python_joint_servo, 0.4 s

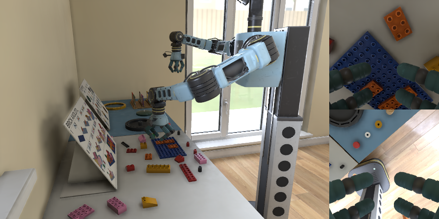R joints 84 75 -71 112 -87 103 -33, 421 -340 317, 0 0 -100, -34 -94 0, 22, tips 19 -19 109, 19 19 109, -19 20 109, -19 -20 109. L joints 64 35 -88 88 -111 77 33, 475 138 66, -1 0 -100, 92 -39 -1, 27, tips 19 22 109, 19 -22 109, -19 -22 109, -19 22 109. Torso joints 714. Base. Camera 336 1191 511, 10 -96 -27, -99 -10 -1
right.servo_j([1.458, 1.316, -1.235, 1.962, -1.512, 1.794, -0.578])
right.gripper.move(0.022)
right.move_thumb(0.019, -0.019, 0.109)
right.move_index(0.019, 0.019, 0.109)
right.move_middle(-0.019, 0.020, 0.109)
right.move_ring(-0.019, -0.020, 0.109)
left.servo_j([1.111, 0.602, -1.529, 1.542, -1.943, 1.344, 0.569])
left.gripper.move(0.027)
left.move_thumb(0.019, 0.022, 0.109)
left.move_index(0.019, -0.022, 0.109)
left.move_middle(-0.019, -0.022, 0.109)
left.move_ring(-0.019, 0.022, 0.109)
torso.move(0.714)
base.move(0.000, 0.000, 0.000)

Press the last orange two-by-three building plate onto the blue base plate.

right.move_thumb(0.019, -0.019, 0.108)
right.move_middle(-0.019, 0.019, 0.109)
left.servo_j([1.089, 0.595, -1.455, 1.351, -1.927, 1.332, 0.902])
